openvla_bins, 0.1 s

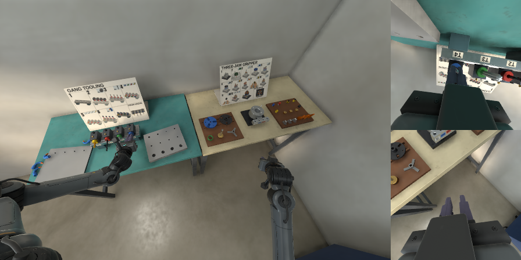R 380 165 706, 26 -8 96, 95 20 -24, 20. L -403 43 808, -21 -55 81, -97 19 -12, 5. Base. Head 15 60. Camera 1675, 0 -51 -86

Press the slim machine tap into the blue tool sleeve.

128 128 128 128 128 128 55 127 128 128 127 127 128 0 128 128 128 128 128
